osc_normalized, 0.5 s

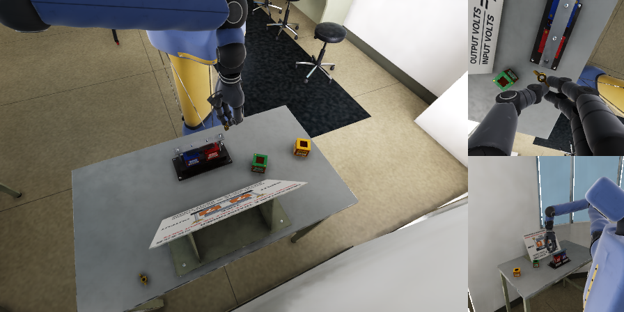R 456 -528 185, -1 -1 -100, -94 35 1, 0, tips 0 -5 176, 15 10 178, -15 6 176. Base. Camera 727 -991 783, -25 48 -84, 86 50 3

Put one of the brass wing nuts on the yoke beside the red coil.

[-0.078, -0.103, -0.102, -0.004, -0.004, -0.050, 1.00, 0.000, 0.000, 0.000, 0.000, 0.000, 0.000, 0.000, 0.000, 0.000, 0.000, 0.000, 0.000]
